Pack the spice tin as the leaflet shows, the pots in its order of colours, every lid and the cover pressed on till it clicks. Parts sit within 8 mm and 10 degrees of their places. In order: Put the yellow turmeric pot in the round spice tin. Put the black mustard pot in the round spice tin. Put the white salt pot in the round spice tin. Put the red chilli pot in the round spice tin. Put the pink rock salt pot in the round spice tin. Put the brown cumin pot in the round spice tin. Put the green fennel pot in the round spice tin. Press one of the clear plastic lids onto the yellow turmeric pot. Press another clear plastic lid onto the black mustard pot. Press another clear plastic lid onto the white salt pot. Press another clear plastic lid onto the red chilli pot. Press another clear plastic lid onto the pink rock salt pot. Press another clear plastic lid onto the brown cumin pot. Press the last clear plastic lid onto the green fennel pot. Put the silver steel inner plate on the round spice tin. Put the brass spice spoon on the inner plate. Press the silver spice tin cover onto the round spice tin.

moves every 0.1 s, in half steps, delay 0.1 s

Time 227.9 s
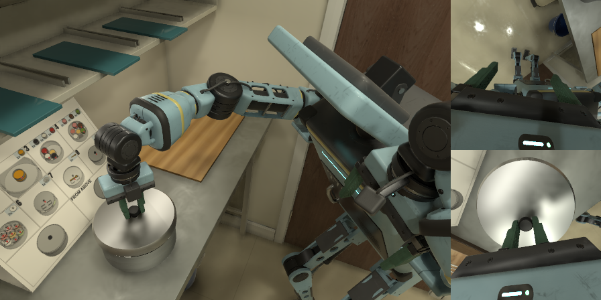C539 R445651379500600500584500555027e496598436 L553594329493598520472479594110e582591265

hold
R500500498
R501504496
R500508498
R500508500
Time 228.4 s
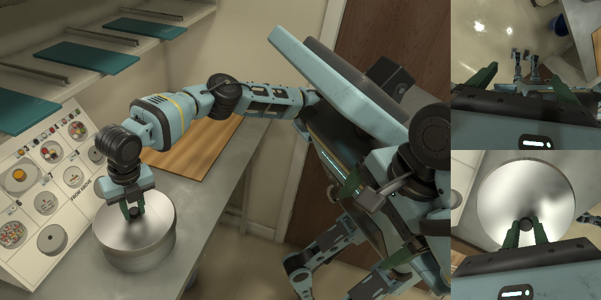C539 R445651378500600500584500555027e496599436 L554594329493598520472479594110e582591265

R500510502
R502510500
R500510500
R500508500
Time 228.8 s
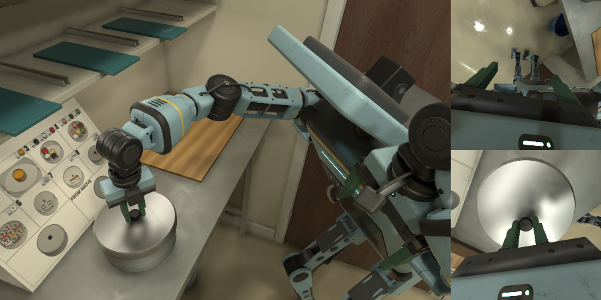C539 R445654378500600500584500555027e496600436 L554594329493598520472479594110e582591265

hold
hold
R498500500
R498496501
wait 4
R498500500502502500523
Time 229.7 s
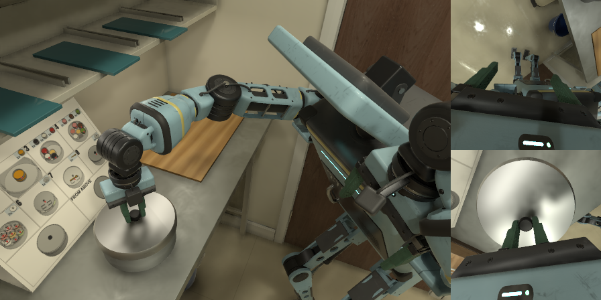C539 R445654378500600500584500555027e496600437 L554594329493598520472479594110e582591265

hold
hold
hold
hold
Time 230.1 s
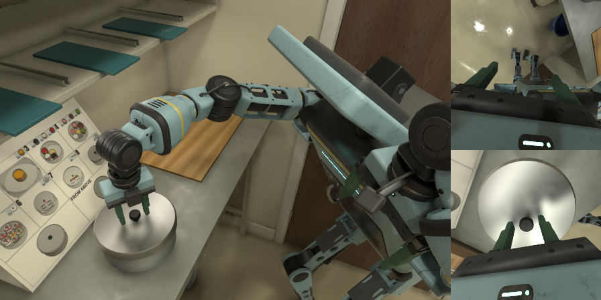C539 R445654378500600501584500554050e496600436 L554594329493598520472479594110e582591265

hold
R500498500
R500490500
R500480500
R502462500
R502448500498500500520
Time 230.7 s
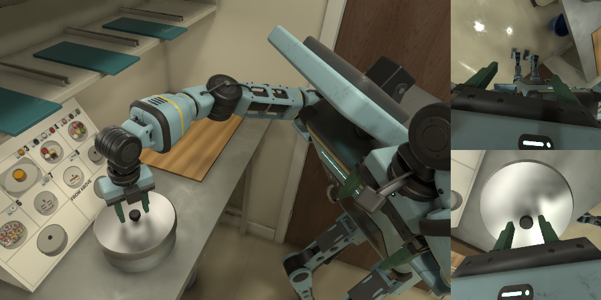C539 R445651378500600501584500554050e496599436 L554594329493598520472479594110e582591265

R508444502
R516450502e509464506
R533458507e505460528
R551462511
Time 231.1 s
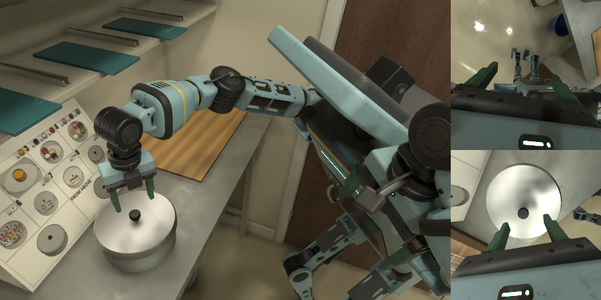C539 R447640379500600500584500554070e498593436 L554594329493598520472479594110e582591265

R564470516
R566474515
R559480513
R547484510
